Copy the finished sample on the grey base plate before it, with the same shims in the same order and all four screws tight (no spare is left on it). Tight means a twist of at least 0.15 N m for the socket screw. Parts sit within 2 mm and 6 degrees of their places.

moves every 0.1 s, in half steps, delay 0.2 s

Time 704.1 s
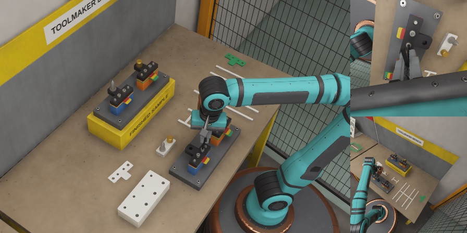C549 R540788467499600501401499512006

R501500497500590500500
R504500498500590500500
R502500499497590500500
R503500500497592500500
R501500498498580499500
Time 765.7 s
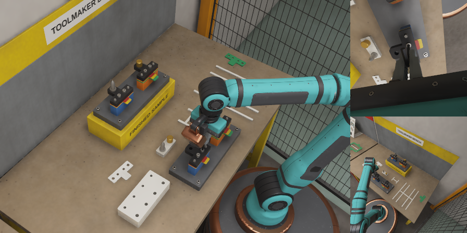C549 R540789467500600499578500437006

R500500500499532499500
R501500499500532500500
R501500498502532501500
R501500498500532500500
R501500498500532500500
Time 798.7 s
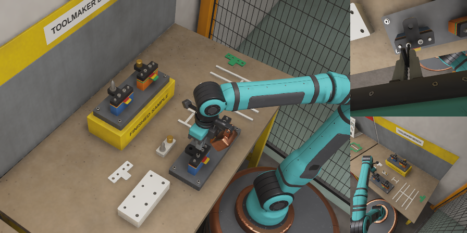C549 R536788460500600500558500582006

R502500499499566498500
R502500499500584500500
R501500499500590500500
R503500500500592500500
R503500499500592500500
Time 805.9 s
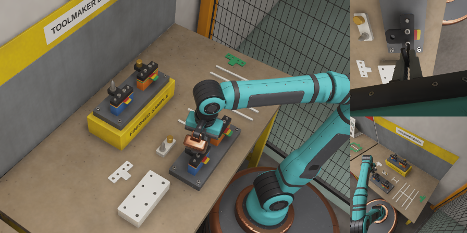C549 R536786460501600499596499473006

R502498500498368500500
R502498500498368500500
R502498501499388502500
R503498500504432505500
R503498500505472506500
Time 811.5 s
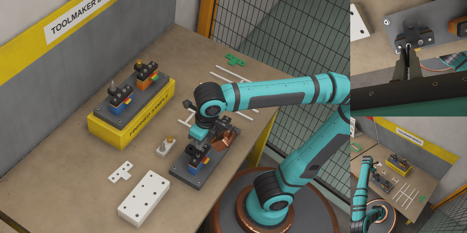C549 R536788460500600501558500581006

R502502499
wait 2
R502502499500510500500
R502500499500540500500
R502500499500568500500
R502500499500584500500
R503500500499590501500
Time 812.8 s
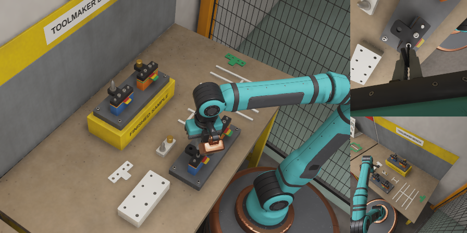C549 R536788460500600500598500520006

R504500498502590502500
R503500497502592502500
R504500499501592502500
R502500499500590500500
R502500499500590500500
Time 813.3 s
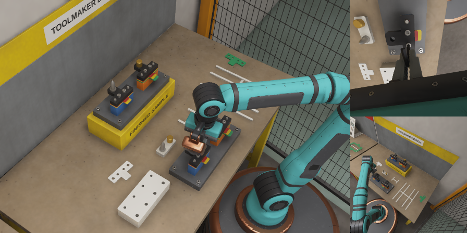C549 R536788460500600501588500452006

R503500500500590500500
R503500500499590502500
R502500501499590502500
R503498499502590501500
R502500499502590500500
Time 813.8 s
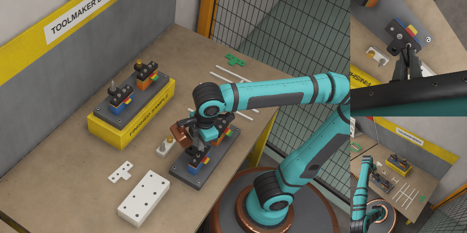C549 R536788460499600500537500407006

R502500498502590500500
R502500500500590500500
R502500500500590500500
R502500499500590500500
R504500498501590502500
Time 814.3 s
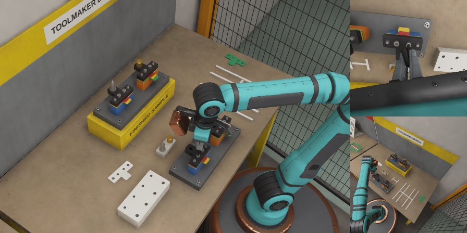C549 R536788460499600501468500405006

R503500501500590500500
R503500500500590500500
R503500500500590500500
R503500499502590501500
R503500499500590500500
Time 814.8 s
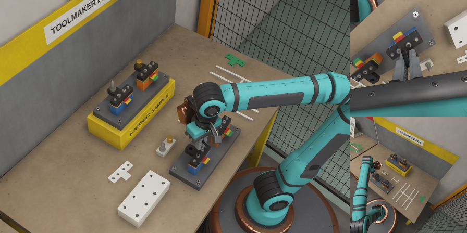C549 R536788460499600501415499448006

R502500499500590500500
R502500498500590500500
R502500500500590500500
R502500500500590500500
R502500499500590500500
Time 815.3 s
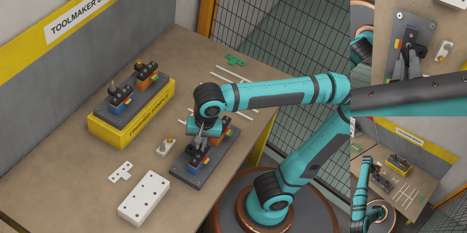C549 R536788460499600502401499515006

R502500499500590500500
R502500499500590500500
R502500499500590500500
R503500500500574500500
R502500501498544499500
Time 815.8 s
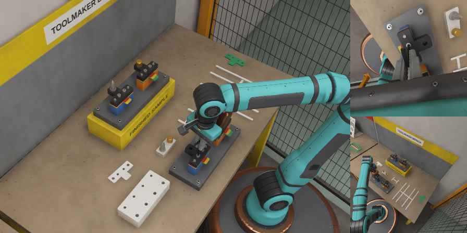C549 R536788460499600502434498575006

hold
hold
hold
R503496499
R504492500
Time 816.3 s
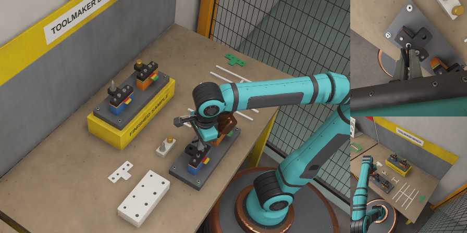C549 R536788460500600501462499593006

R504488500
R504486500
R503488499
R502490501500492500500
R501492498500456500500
R501496498500412500500
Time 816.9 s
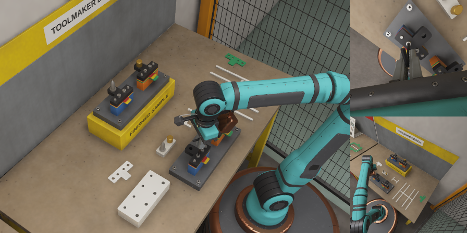C549 R536787460500600501462499592006

R501498498500382500500
R500498500500372500500
R501498499501370501500
R502498496503368501500
R503498497502368499500
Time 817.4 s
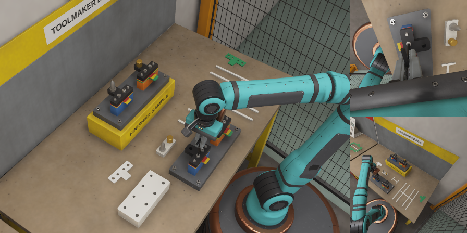C549 R536786460500600501410500543006

R502498500500368500500
R502498500500370500500
R502498501500368500500
R503498499500368500500
R503500500500368500500
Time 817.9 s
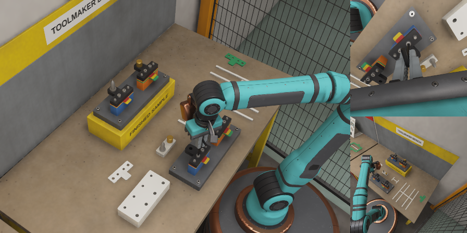C549 R536786460499600501416500446006

R503500500500370500500
R501500502500370500500
R500498500500368500500
R500498500500368498500
R502496498500368498500
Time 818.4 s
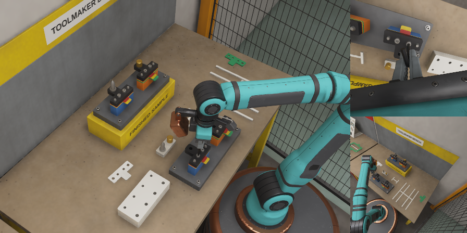C549 R536786460499600500501500400006

R503496499501368498500
R503498499500368500500
R503498500500368500500
R503498500500368500500
R502498499501368497500
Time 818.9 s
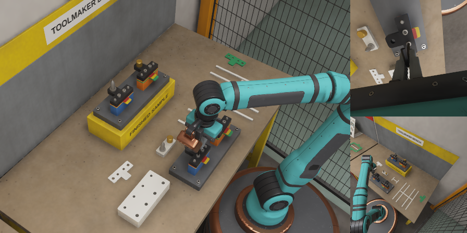C549 R536786460500600500586500449006

R501498498501370498500
R500498498500370498500
R502498500500368500500
R504498501500376500500
R504498500503414502500
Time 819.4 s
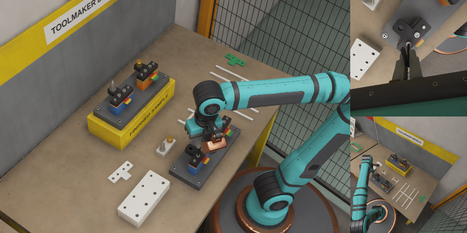C549 R536786460500600500589499545006

R504498499506456506500
hold
hold
hold
hold
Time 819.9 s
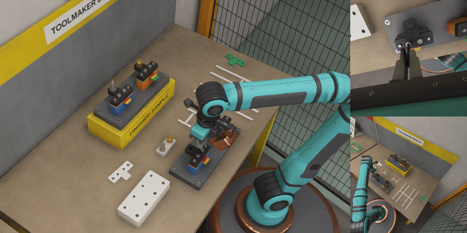C549 R536786460498600503557499582006

R502500499
R502502499
R500504497
R499504498
R500504500500498500500
hold
R502502499
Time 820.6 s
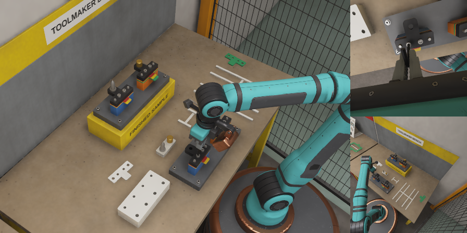C549 R536787460498600503557499582006

R502498499
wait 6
R503500501
hold
R502502499
R502502499
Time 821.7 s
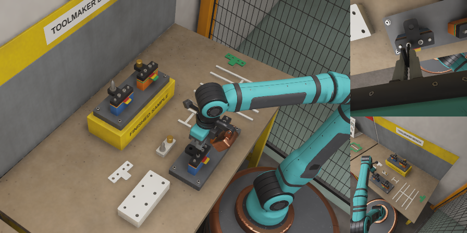C549 R536787460498600502557499582006

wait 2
R502500499
hold
R503500498
hold
R503502498
hold
R502500499
hold
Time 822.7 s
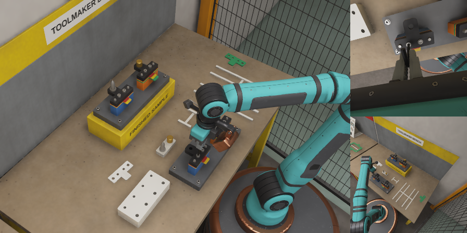C549 R536787460498600502557499582006

hold
R503500501
hold
R502502499
R502502499
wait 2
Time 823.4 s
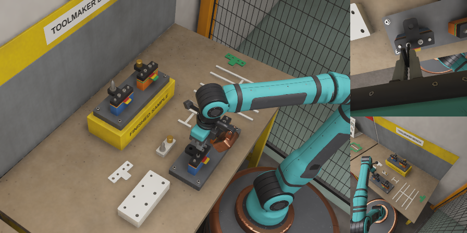C549 R536788460497600502557499582006

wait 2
R502500499
R502502499499500498500
hold
R500504500498500497500
hold
R500502500498500497500
hold
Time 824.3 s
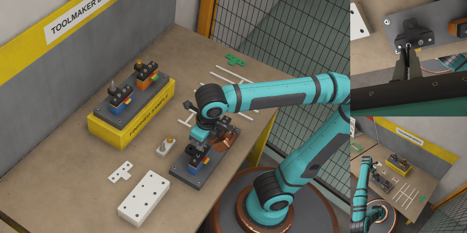C549 R536788460498600502556499583006

R500502500499500498500
R500502500499500498500
hold
hold
hold
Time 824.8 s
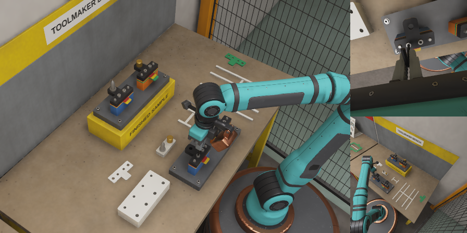C549 R536788460500600500557499582006

hold
R502500499501518502500
R502500499501548502500
R503500500498574501500
R503500500498586501500
R503500500499590501500
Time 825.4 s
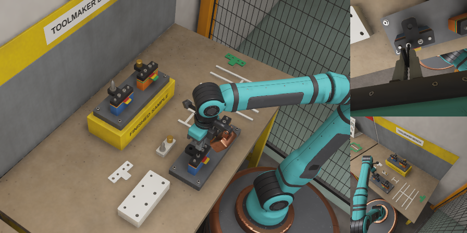C549 R536788460501600501565499576006

R502500501500590500500
R502500501500590500500
R502500501500590500500
R502500498502592500500
R502500500502592500500
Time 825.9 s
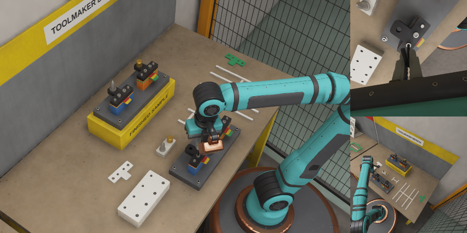C549 R536788460500600499598500518006

R502500500500590500500
R502500500500590500500
R503500501500590500500
R503500501500590500500
R503500500500590500500
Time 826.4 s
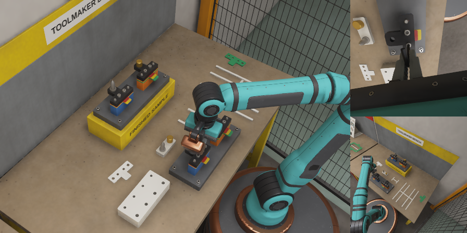C549 R536788460500600499587500450006

R501500499503590500500
R503500500503590500500
R503500499500590500500
R503500499500592500500
R504500499500592500500
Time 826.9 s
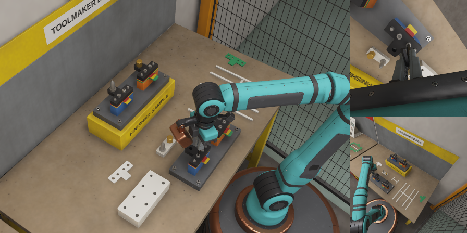C549 R535788460500600500534500406006

R504500500500590500500
R504500500500590500500
R504500499500590500500
R502500499501590497500
R502500499499590498500
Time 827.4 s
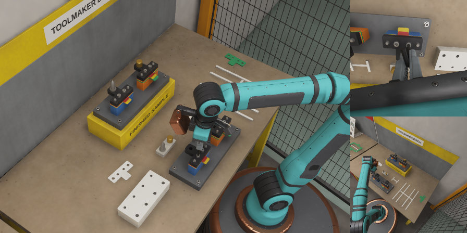C549 R536788460498600500465499406006

R502500499499590498500
R503500500500590500500
R503500500500590500500
R503500499500592500500
R501500498501592498500
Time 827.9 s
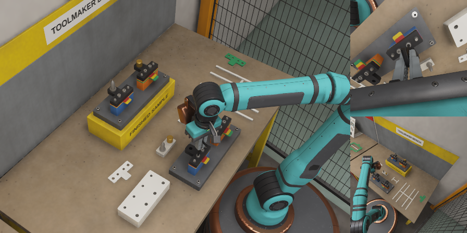C549 R536788460499600500413499450006

R502500499500590498500
R502500498500590498500
R502500498500590500500
R502500500500590500500
R502500499500590500500
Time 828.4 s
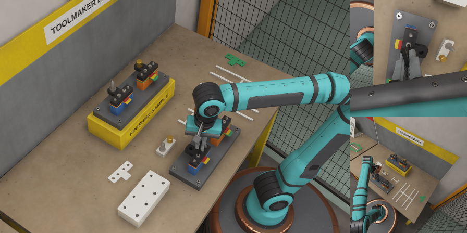C549 R536788460499600501402499518006

R502498499500590500500
R502500499500592500500
R501500499500590500500
R501500498500568500500
R501500498500538500500
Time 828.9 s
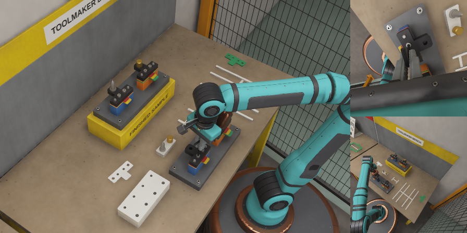C549 R536789460500600501437499578006

hold
hold
hold
R503496499
R503494499
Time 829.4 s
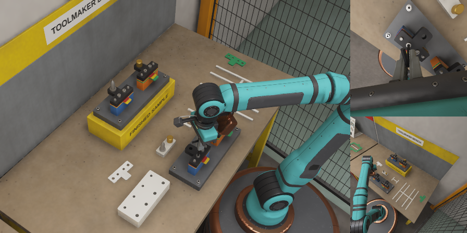C549 R536789460500600501464499593006

R503492499
R503488499
R503488499497500501500
R503488499497492501500
R503492499498456499500
R501496498500416500500
R500498500500388500500
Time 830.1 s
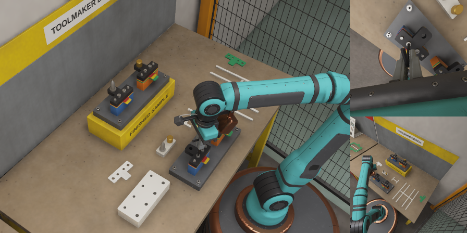C549 R536787460500600500462500593006

R503498499501380503500
R501498499501378501500
R502498499501376502500
R502498499501374502500
R502498500500376502500
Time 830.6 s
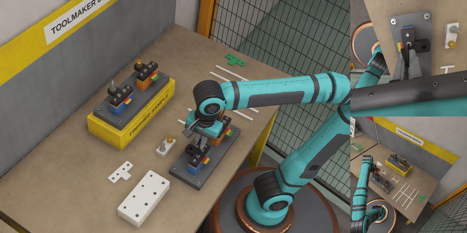C549 R536787460500600500408500540006

R504498500500376502500
R502498500500376500500
R501498498500376500500
R501498498499376502500
R501498499500376503500
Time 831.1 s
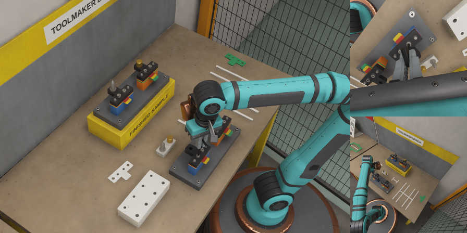C549 R536787460499600500415499447006

R503498500500374503500
R502498499501374502500
R502498500500374500500
R502498500500376500500
R502498500500376500500
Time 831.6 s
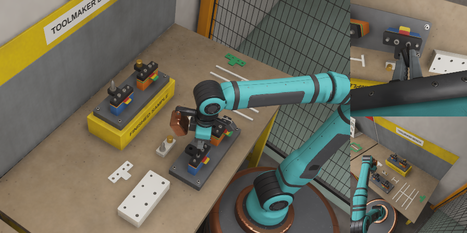C549 R536787460499600499495499400006

R503498499499376502500
R503498499499376502500
R501498498500376500500
R503498500501382502500
R502498499504418500500
